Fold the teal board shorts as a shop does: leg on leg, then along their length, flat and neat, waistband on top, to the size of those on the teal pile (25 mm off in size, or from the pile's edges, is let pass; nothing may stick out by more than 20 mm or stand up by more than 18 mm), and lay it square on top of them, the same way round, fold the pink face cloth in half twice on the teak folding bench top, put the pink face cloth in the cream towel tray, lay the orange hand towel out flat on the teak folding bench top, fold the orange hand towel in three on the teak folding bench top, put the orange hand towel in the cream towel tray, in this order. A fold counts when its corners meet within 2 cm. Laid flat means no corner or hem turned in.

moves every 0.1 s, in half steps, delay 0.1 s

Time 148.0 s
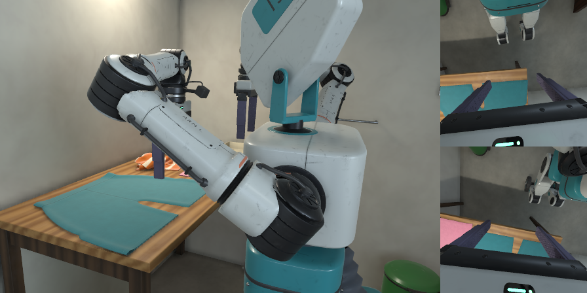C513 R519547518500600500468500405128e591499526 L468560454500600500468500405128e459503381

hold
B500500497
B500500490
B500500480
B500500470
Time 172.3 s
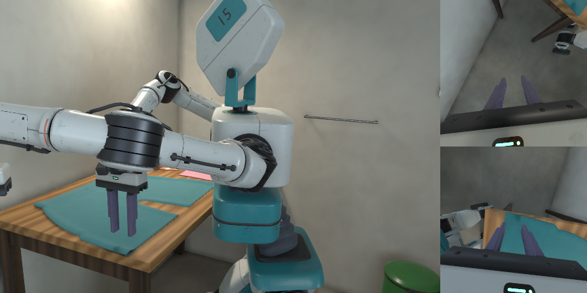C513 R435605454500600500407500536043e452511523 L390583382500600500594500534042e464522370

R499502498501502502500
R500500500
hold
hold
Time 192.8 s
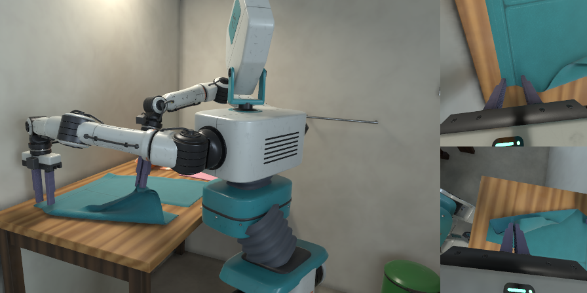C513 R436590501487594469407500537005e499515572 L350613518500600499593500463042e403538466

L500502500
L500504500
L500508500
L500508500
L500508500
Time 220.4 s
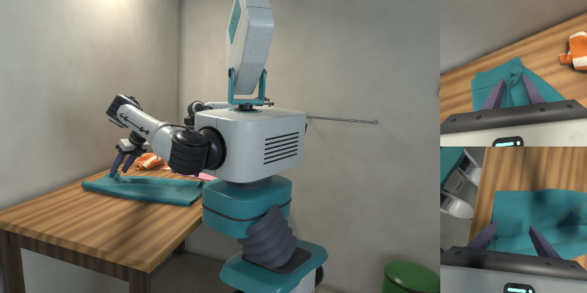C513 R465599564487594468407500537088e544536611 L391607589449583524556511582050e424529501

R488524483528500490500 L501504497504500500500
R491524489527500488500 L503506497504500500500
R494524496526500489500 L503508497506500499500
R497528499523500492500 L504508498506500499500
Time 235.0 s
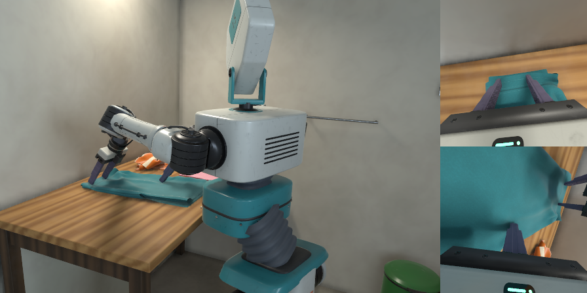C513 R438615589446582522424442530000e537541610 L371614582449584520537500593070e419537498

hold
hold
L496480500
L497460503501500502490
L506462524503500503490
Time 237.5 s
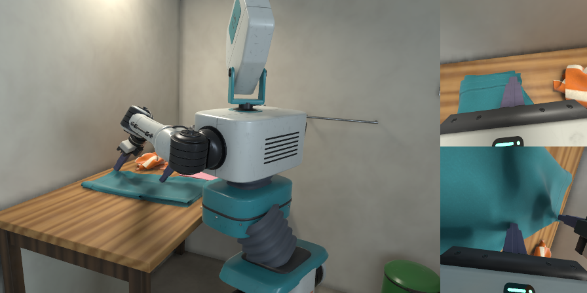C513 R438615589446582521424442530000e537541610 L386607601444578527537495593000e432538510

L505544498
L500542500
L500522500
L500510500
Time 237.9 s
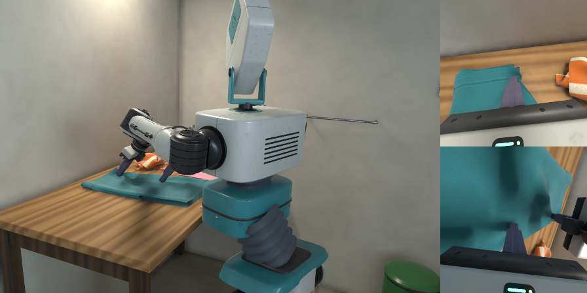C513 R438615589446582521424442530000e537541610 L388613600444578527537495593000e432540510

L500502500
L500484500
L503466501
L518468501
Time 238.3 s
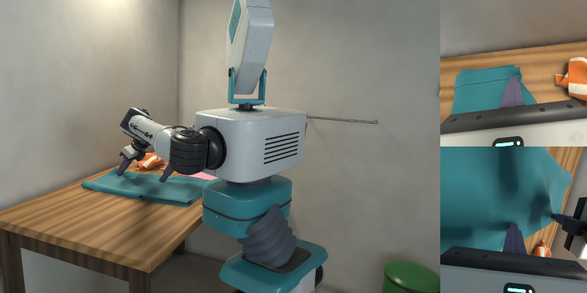C513 R438615589446582521424442530000e537541610 L388611600444578527537495593000e432540510

L532480499
L539488498
L539492498
L523518499e509494505
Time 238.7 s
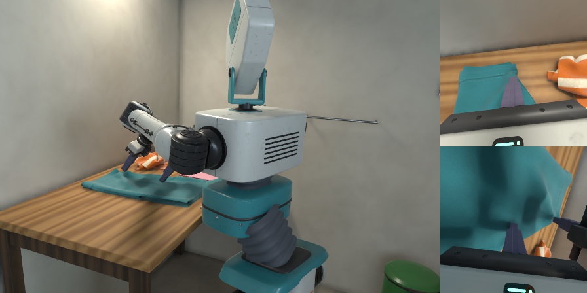C513 R438615589446582521424442530000e537541610 L395607600444578527537495593000e432535509

L506542499e507512506
L500540500e502522505
L501524502
hold
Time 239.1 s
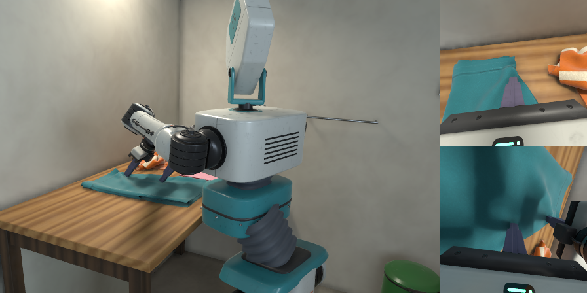C513 R438615589446582521424442530000e537541610 L397613600444578527537495593000e433536511

L500500500
L500482500
L496464495
L480466478497500499500
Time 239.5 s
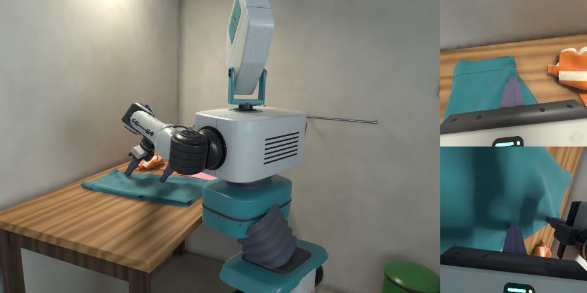C513 R438615589446582521424442530000e537541610 L397611600444578527537495593000e433536511

L463478460495500498500
L454484450494500496500
L454484450494500496500
L456484449492500497500
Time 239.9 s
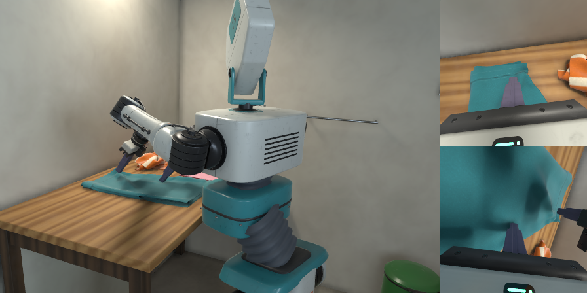C513 R438615589446582521424442530000e537541610 L389606591445580524537497593000e427530504

L456484449
L452496449496500495500
L446506447495500493500
L446510447497500493500
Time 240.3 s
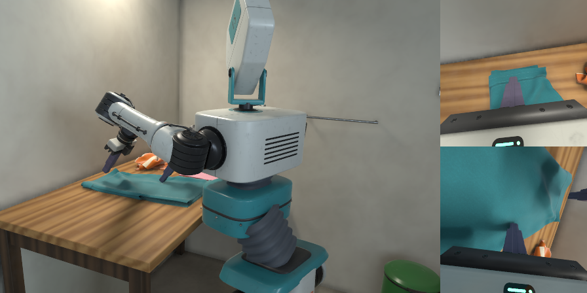C513 R438615589446582521424442530000e537541610 L380603581447582522537500593000e419527494

L446508447497500493500
L446508447497500493500e475500458
L450514450497500493500e480502463
L469532470
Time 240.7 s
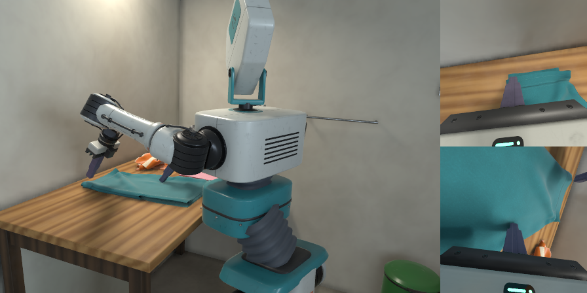C513 R438615589446582521424442530000e537541610 L367606568452586519538500593000e412527484

L490552491
L498542501
L500524500
L500510500
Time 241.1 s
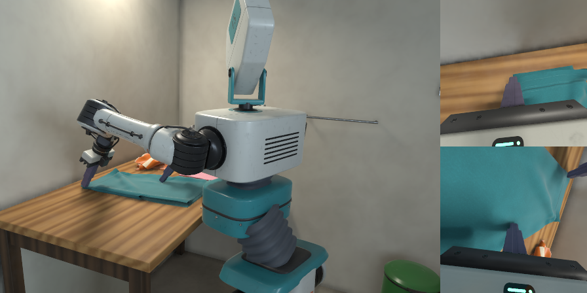C513 R438615589446582521424442530000e537541610 L364614565453586519538500593000e410531483

L500502500
L500484500
L504464498
L520462491
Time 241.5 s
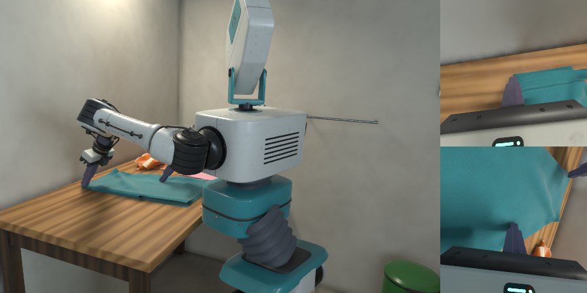C513 R438615589446582521424442530000e537541610 L364612565453586519538500593000e410531483

L537474484
L544480481
L542482482
L526490489
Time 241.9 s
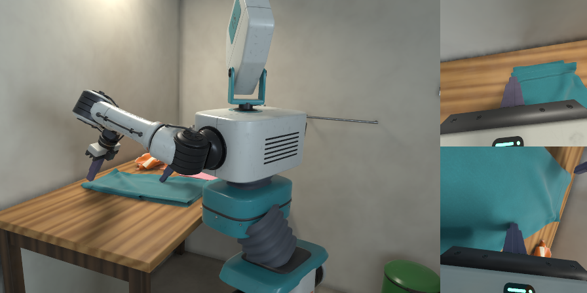C513 R438615589446582521424442530000e537541610 L371606562453586519538500593000e410525478

L507498497
hold
hold
hold
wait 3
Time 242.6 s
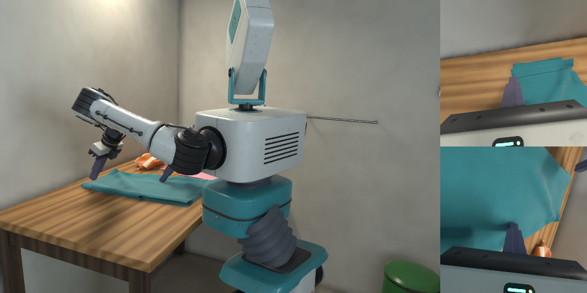C513 R438615589446582521424442530000e537541610 L374605560453586519538500593000e410523477

L502498530503500501500
L505494557504500505500
L508494564505500507500
L507492562505500507500
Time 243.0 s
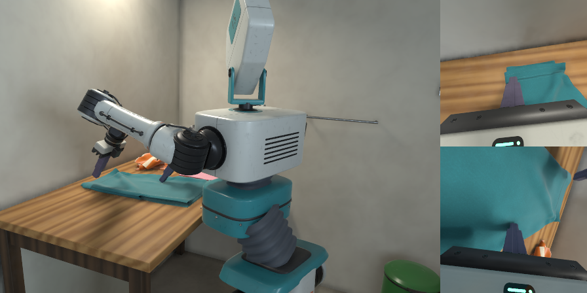C513 R438615589446582522424442530000e537541610 L375604567452585520537499593000e412524482

L506492563505500507500
L506492565507500506500
L506492565507500506500
L506492563505500507500
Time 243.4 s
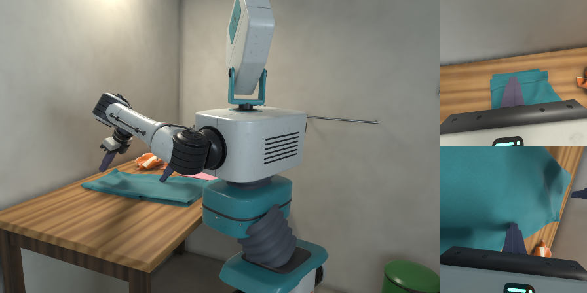C513 R438615589446582522424442530000e537541610 L377602581448582523537497593000e417527493

L507492562505500507500
L507492562507500506500
L507500556506500504500
L506508550506500504500
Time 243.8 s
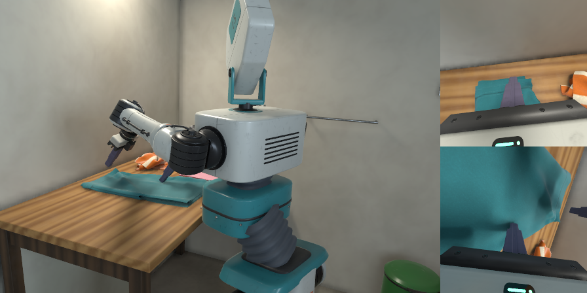C513 R438615589446582522424442530000e537541610 L378600595445579526537495593000e426533504

L506510548508500503500
L504514544506500504500
L502530530503500503500
L499546513
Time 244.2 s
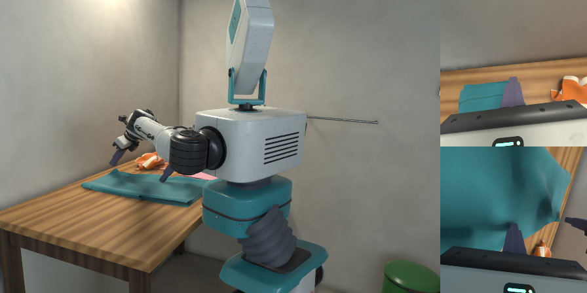C513 R438615589447582522424442530000e537541610 L380603605443577529537492593000e436541513

L497546503
L499538503
L498526501
L500520500
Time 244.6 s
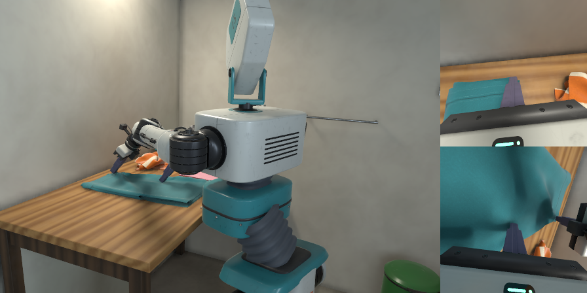C513 R438615589446582521424442530000e537541610 L380613607443577530537492593000e440549516

hold
hold
L500506500
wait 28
L502482499
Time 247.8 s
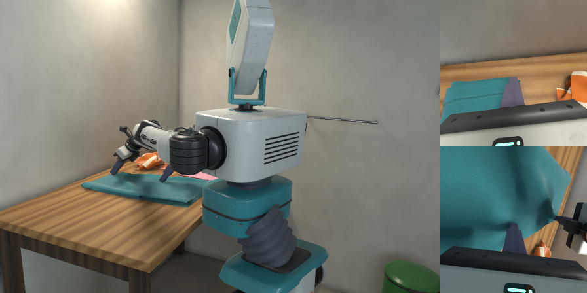C513 R438615589446582522424442530000e537541610 L379614607443576530537491593000e440550516

L504460494499502498500
L501458473497502497500
L503468451491500495500
L504474439489500494500e453440457
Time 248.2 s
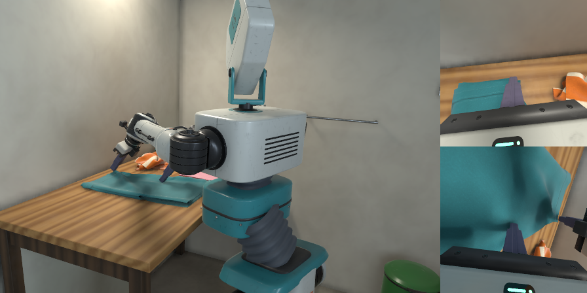C513 R438615589446582521424442530000e537541610 L380608605443577530538492592000e434542512

L506476439489500494500e461444456
L504476439490500491500e466452456
L504478444490500491500
L502486464
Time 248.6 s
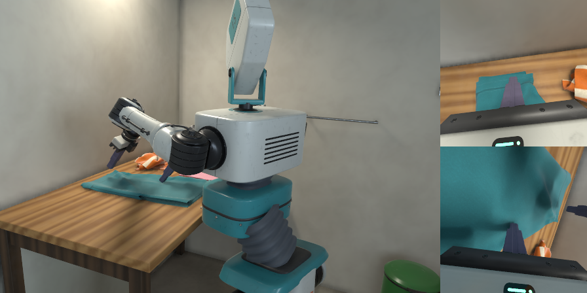C513 R438615589446582521424442530000e537541610 L381602593446581524538497593000e425530502

hold
L502502499497500499500
hold
hold
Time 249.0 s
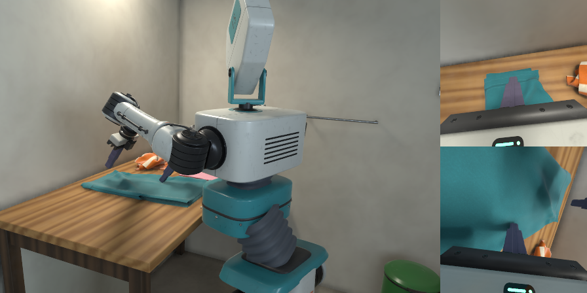C513 R438615589446582521424442530000e537541610 L381600586448583522538499593000e422527499

L500510530505498502500
L503520557511498504500
L508526568511500506500
L504526564511500506500
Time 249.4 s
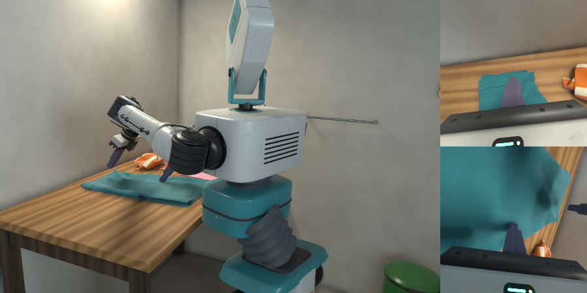C513 R438615589447582522424442530000e537541610 L382601591448582523537498593000e426531503

L500538546
L497550523503500503500
L497544508
L497530503
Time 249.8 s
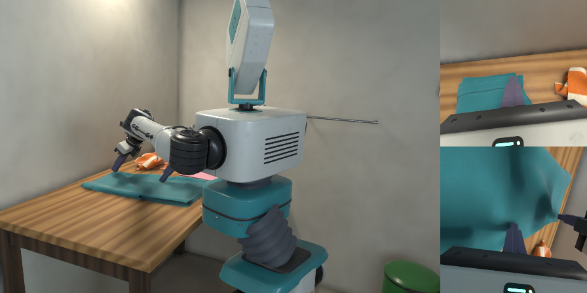C513 R438615589446582521424442530000e537541610 L382610602445579528537493593000e433542511

L499514503
L500506500
L495504498
L492504497
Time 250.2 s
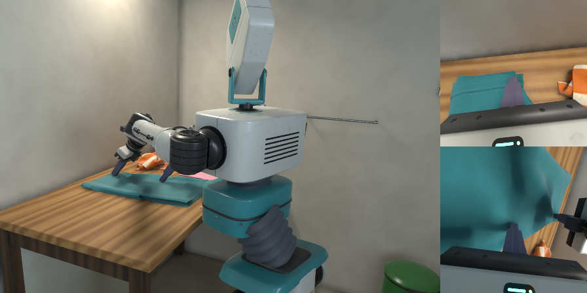C513 R438615589446582522424442530000e537541610 L382614603444578528537493593000e434544512

L489504494
L488504492
L486504493
L486504493
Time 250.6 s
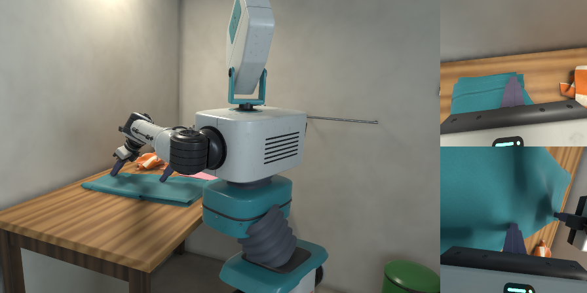C513 R438615589446582521424442530000e537541610 L381614602445578528537493592000e433544511

L486506493
L488504492
L487504490
L485506491
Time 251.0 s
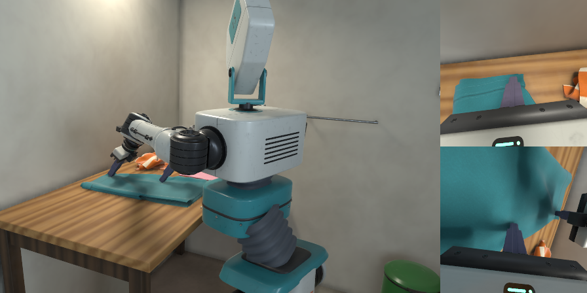C513 R438615589446582522424442530000e537541610 L379614601445578529537493592000e431543510

L485506491
L488504492
L491504493
hold
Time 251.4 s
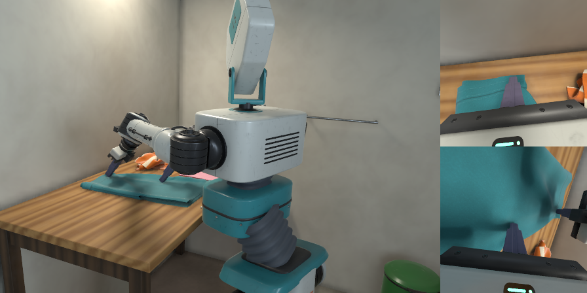C513 R438615589446582522424442530000e537541610 L376614599445578529537493592000e430543509

hold
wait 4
L495482498
L497460493497500499510
L505460472490506498507
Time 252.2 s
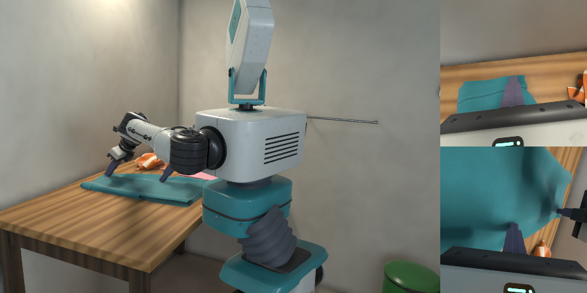C513 R438615589446582521424442530000e537541610 L376613599445578528537493592000e430542509

L513472451485512496510
L516478441483514492500
L517478440482514493505
L517478440482514493500
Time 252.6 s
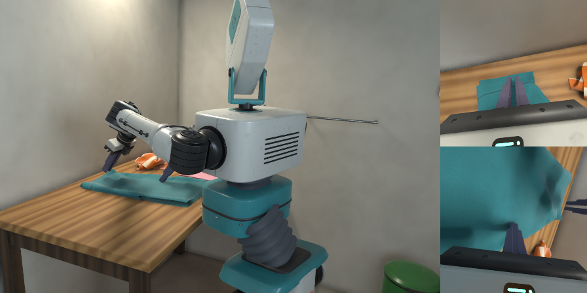C513 R438615589446582521424442530000e537541610 L378605590449582525544500590010e422532500

L517478440482516493510
L517480438482516493500
L516480443483512492500
L512488467489508494500
